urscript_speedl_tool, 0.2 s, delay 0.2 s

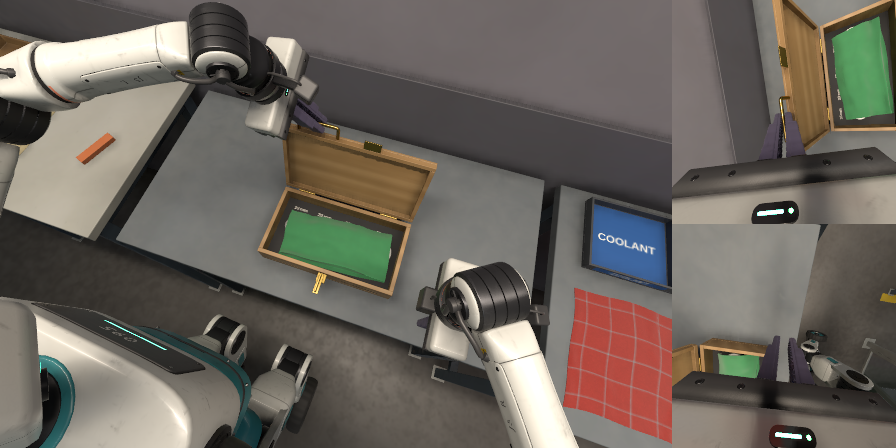R 157 596 49, 0 100 0, -31 0 -95, 16. L -41 479 390, 35 89 30, -29 41 -86, 7. Base. Camera 725, -1 93 36, 100 1 0

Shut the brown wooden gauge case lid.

speedl(in_tool([0.000, 0.000, 0.000, 0.00, 0.00, 0.00]), a=5) # right
rq_move(224) # right
speedl(in_tool([0.008, 0.059, -0.038, -0.03, 0.01, 0.01]), a=5) # left
rq_move(248) # left
set_base([0.000, 0.000, 0.00])
